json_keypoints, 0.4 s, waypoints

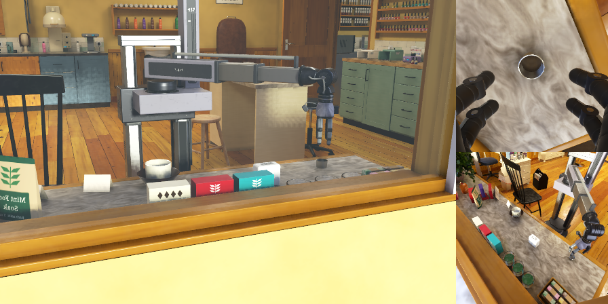R 678 510 119, 0 0 -100, -87 49 0, 78, tips 18 -47 147, 18 47 147, -18 47 147, -18 -47 147. Camera 2178 -479 537, -90 35 -26, 36 93 0
{"arm": {"points": [677.8, 509.8, 239.5, 720.7, 485.7, 119.6, 635.1, 533.4, 119.4], "thumb": [18.0, -46.8, 147.0], "index": [18.4, 47.1, 146.8], "middle": [-18.4, 47.1, 146.9], "ring": [-18.4, -47.4, 146.9]}}

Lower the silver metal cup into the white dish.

{"arm": {"points": [677.9, 509.7, 148.8, 720.9, 485.5, 28.9, 635.2, 533.3, 28.7], "index": [18.4, 48.2, 146.7], "middle": [-18.4, 47.9, 146.9], "ring": [-18.4, -47.1, 146.9]}}
